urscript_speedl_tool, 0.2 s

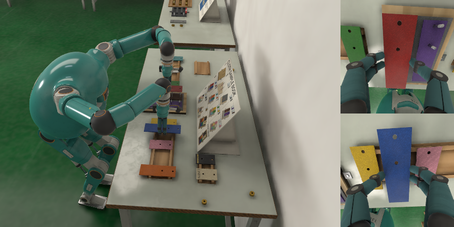R -24 911 992, 0 100 0, -7 0 -100, 51, tips 0 -35 145, 12 34 146, -12 34 147. L -9 890 1296, 0 100 1, -7 1 -100, 51, tips 0 34 145, 12 -34 147, -12 -34 147. Base. Camera 1813, 1 64 77, 100 -1 0

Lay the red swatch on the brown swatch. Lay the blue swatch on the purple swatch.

speedl(in_tool([0.000, 0.000, 0.000, 0.00, 0.00, 0.00]), a=5) # right
rq_move(181) # right
set_thumb([0.000, 0.000, 0.000]) # right
set_index([0.000, 0.000, 0.000]) # right
set_middle([0.000, 0.000, 0.000]) # right
speedl(in_tool([0.002, 0.043, 0.026, 0.02, 0.00, 0.00]), a=5) # left
rq_move(182) # left
set_thumb([0.000, 0.000, 0.000]) # left
set_index([0.000, 0.000, 0.000]) # left
set_middle([0.000, 0.000, 0.000]) # left
set_base([0.000, 0.000, 0.00])
